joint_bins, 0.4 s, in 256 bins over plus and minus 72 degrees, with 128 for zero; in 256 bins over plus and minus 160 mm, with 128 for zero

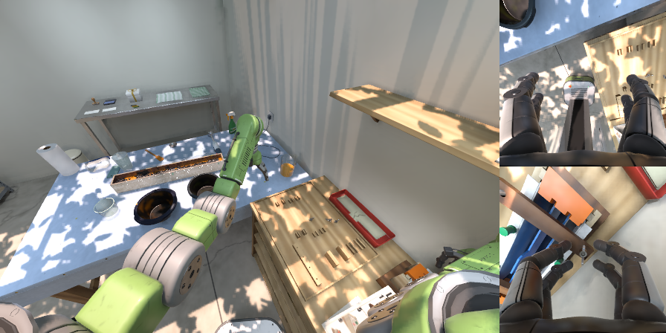R joints 73 35 15 57 130 135 86, 245 -724 151, 0 1 -100, 88 -48 0, 32, tips 18 -24 147, 18 24 146, -18 24 147, -18 -24 146. L joints -23 66 -12 63 110 160 -138, 636 -38 293, 0 0 -100, 0 -100 0, 126, tips 18 74 147, 18 -74 147, -18 -74 147, -18 74 147. Torso joints 840. Base. Camera 117 -9 842, 73 -4 -69, -6 -100 0

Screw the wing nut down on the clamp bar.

128 125 137 120 130 125 47 65 128 128 128 128 128 128 128 128 128 128 128 128 128 128 128 128 128 128 128 255 128 128 128 128 128 128 128 128 128 128 128 128 128 128 128 128
